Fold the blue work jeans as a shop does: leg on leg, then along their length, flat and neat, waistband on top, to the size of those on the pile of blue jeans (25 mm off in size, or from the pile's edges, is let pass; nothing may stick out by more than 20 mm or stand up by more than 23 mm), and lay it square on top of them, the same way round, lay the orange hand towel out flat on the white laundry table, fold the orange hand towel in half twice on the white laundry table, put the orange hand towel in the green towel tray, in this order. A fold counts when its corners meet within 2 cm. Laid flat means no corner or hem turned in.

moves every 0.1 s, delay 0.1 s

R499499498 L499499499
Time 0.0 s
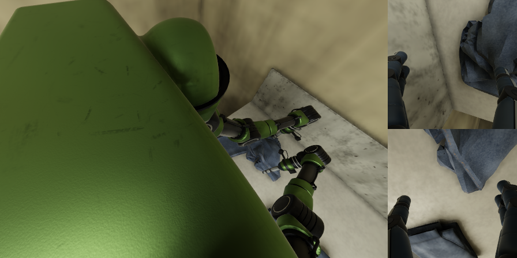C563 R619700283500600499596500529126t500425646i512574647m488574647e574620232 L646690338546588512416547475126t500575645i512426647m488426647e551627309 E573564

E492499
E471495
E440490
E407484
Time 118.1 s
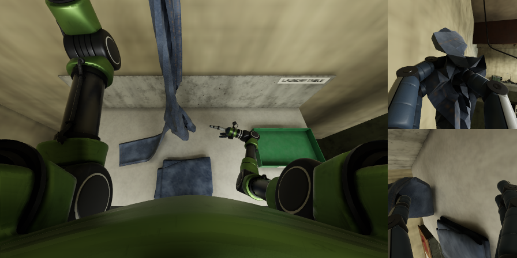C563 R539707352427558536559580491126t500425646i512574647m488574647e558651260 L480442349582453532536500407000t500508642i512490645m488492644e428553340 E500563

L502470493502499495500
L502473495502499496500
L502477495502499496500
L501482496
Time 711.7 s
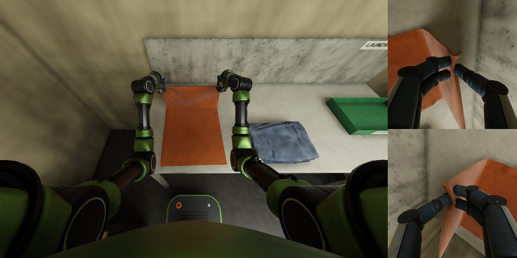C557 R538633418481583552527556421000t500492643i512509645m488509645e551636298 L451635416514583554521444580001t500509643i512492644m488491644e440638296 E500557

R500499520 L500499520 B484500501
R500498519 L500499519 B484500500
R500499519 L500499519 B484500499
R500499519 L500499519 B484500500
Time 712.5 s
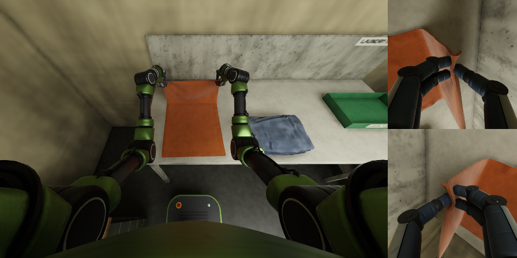C557 R538633432481583552527556421000t500492643i512509645m488509645e551628308 L451635430514583554521444580001t500509643i512492644m488491644e440631306 E500557

R501499516 L500498516 B487500500
R501498515 L500499515 B487500500
R500498515 L500498515 B488500500
R500498515 L500499514 B488500500
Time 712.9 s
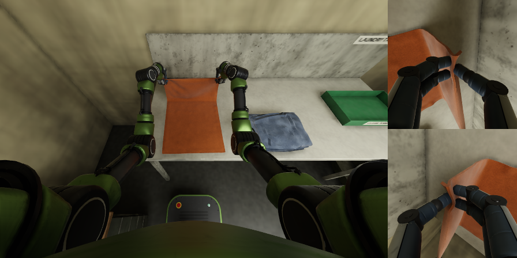C557 R538633438481583552527555421000t500492643i512509645m488509645e552624312 L451635436514583554521444580001t500509643i512492644m488491644e440627310 E500557

R500499513 L500498514 B489500500
R500499513 L500499513 B489500500
R500499512 L499498512 B490500500
R500499511 L499499511 B490500500
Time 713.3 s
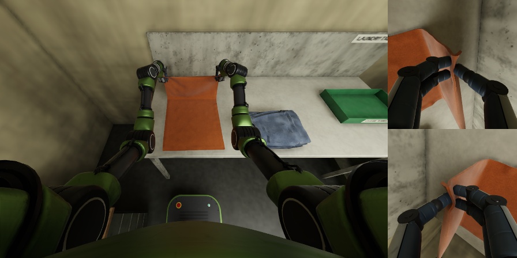C557 R538633443481583552527556421000t500492643i512509645m488509645e552620315 L451635441514583554521444580001t500509643i512492644m488491644e440623314 E500557

R500499510 L499499510 B491500500
R500498509 L500499509 B492500500
R500498508 L500499508 B493500500
R500499508 L500499508 B493500500
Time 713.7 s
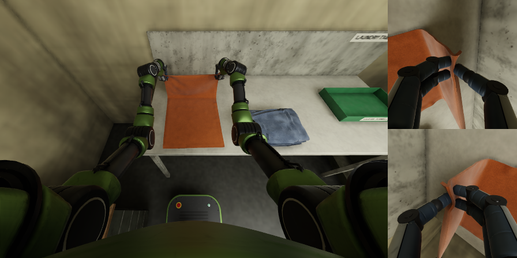C557 R538633447481583552527556422000t500492643i512509645m488509645e552616318 L451635445514583554521444580001t500509643i512492644m488491644e440619317 E500557

R500498507 L500499507 B493500500
R500499506 L500498506 B494500501
R501499505 L500498505 B495500500
R501498504 L500498504 B496500500
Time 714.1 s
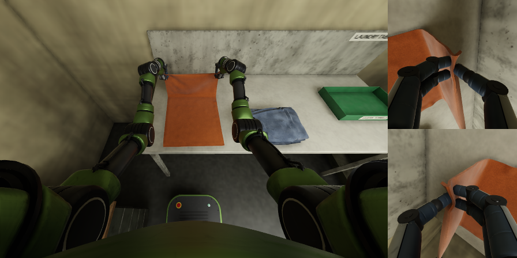C557 R538633449481583552527556421000t500492643i512509645m488509645e552613320 L451635447514583554521444580001t500509643i512492644m488491644e440617319 E500557

R501499503 L500500504 B497500500
R500499502 L500499503 B498500500
R500499501 B498500500
R500499501
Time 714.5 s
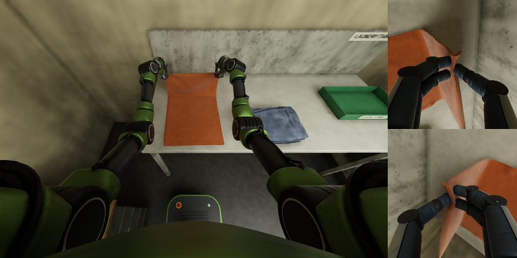C557 R538633451481583552527556422000t500492643i512509645m488509645e552611322 L451635449514583554521444580001t500509643i512492644m488491644e440615320 E500557

L500498499
hold
hold
hold
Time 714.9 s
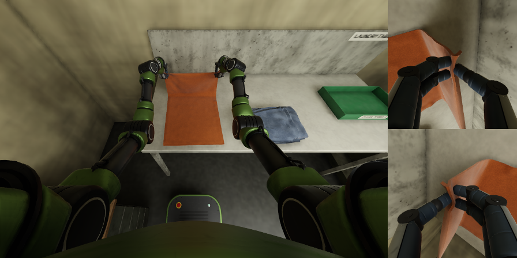C557 R538633452481583552527556422000t500492643i512509645m488509645e552610322 L451635450514583555521444580001t500509643i512492644m488491644e440615321 E500557

hold
hold
hold
hold
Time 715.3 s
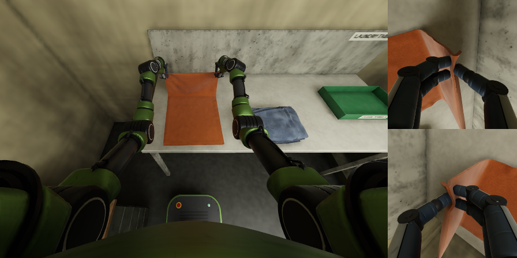C557 R538633452481583552527556422000t500492643i512509645m488509645e552610322 L451635450514583555521444580001t500509643i512492644m488491644e440615320 E500557

hold
hold
hold
hold
hold
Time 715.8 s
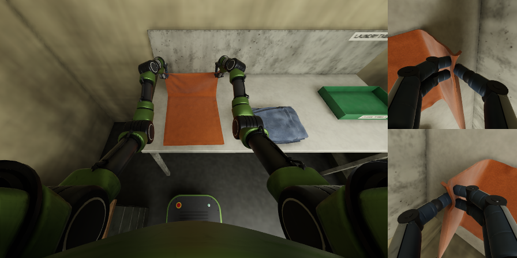C557 R538633452481583552527556422000t500492643i512509645m488509645e552610322 L451635450514583555521444580001t500509643i512492644m488491644e440615320 E500557

hold
R500496496501500500500 L501496496501500500500
R500493493502500501500 L501494493502500500500
R500490489503500501500 L502490489503500499500
R501487485504500501500 L502487485504500499500
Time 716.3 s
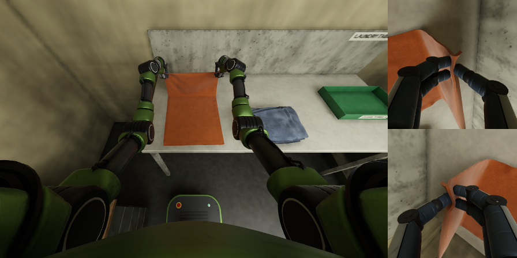C557 R538632451481583553527556422000t500492643i512509645m488509645e552611321 L451634449514582555521443579001t500509643i512492644m488491644e440615320 E500557

R501484480505500502500 L502483482506500498500
R501480477507500502500 L502480479507501498500
R501478475507500502500 L503478477507501498500
R500477475508501503500 L503477476507501498500
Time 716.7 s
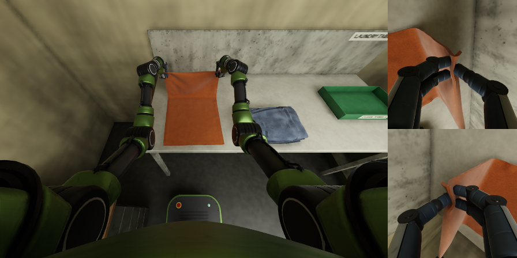C557 R538628446480579558526561425000t500492643i512509645m488509645e552618317 L452630444515579560520438576001t500510643i512492644m488491644e440621315 E500557

R500477474507501503500 L503478475508500498500
R501478473507500503500 L502480474507500498500
R501479472505500502500 L501481473506500499500
R501481472504500501500 L501482473504500499500
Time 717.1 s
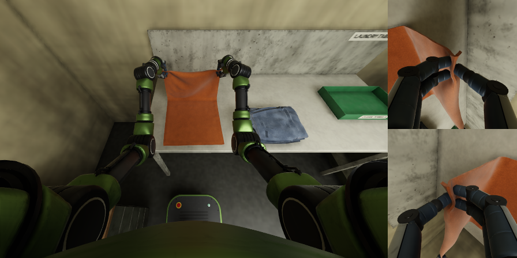C557 R538620438478574564524568430000t500492643i512509645m488509645e552626310 L453623437517573566519432570001t500510643i512492644m488491644e440628309 E500557

R501483471503500501500 L500483472503500499500
R500486470 L500486470502500499500
R501491469502500501500 L500491469
R501497469 L501498468502500500500
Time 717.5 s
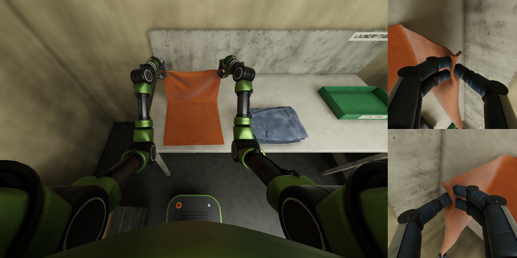C557 R538615429477571567523571433000t500491643i512509645m488509645e552631304 L453617428518570569518429568001t500510643i512492644m488491644e440633303 E500557

R502506470 L501506469
R503513472 L501513471
R503518474 L501518473
R502520475 L501520474
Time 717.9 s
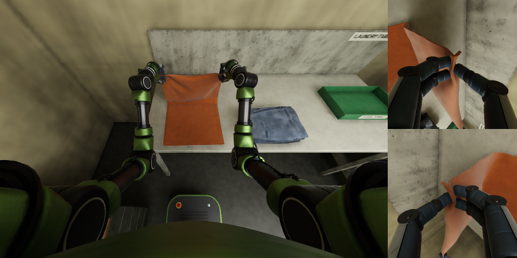C557 R539616420477570568522572434000t500491643i512509645m488509645e552636297 L453618419518569570518427566001t500510643i512492644m488491644e440638296 E500557

R501521474 L501521474499501500500
R501522474 L501521475
R500523474 L501521475
R500523476499500500500 L501522476499500500500
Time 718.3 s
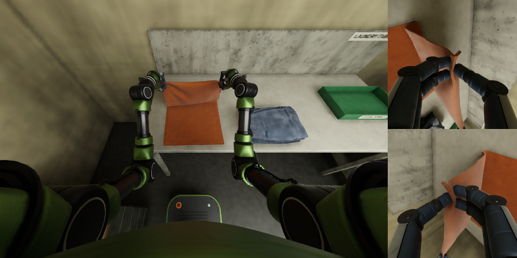C557 R539623412477570568522572434000t500491643i512509645m488509645e552642288 L453625411518569570519428567001t500510643i512492644m488491644e440643287 E500557

R499523476 L501521476
R499522476 L502522476499500500500
R500522476499499499500 L501522476499500500500
R501521476 L501522476
